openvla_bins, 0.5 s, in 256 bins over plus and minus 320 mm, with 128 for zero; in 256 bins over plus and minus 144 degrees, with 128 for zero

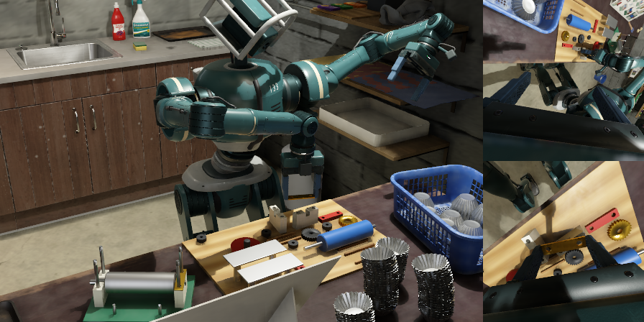R 166 92 1606, 1 91 41, 99 -6 12, 76. L 478 -217 1688, -51 86 0, -72 -42 -55, 110. Base. Camera 851, 0 -91 -42

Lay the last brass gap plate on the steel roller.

84 135 96 128 147 136 152 128 128 128 128 128 128 255 128 128 128
